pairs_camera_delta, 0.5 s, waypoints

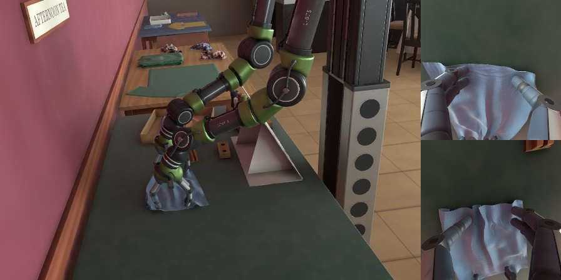R -133 114 1465, 18 88 43, 98 -22 2, 69, tips 0 -44 146, 12 43 147, -12 42 147. L -123 206 1292, 8 90 43, -99 12 -7, 75, tips 0 46 146, 12 -45 146, -12 -46 146. Base. Camera 743, -7 -90 -42

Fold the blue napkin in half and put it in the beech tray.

R: position x=+0 y=+5 z=+3 rotation rx=+0.0 ry=+0.2 rz=-0.3 grip=+1 thumb thumb_x=+0 thumb_y=+0 thumb_z=+0 index index_x=+0 index_y=+1 index_z=+0 middle middle_x=+0 middle_y=+0 middle_z=+0 | L: position x=+1 y=+1 z=+2 rotation rx=+0.1 ry=+0.0 rz=+0.1 grip=-1 thumb thumb_x=+0 thumb_y=+1 thumb_z=+1 index index_x=+0 index_y=+4 index_z=+0 middle middle_x=+0 middle_y=+0 middle_z=+0 | base forward=+0 left=+0 turn_left=+0.1
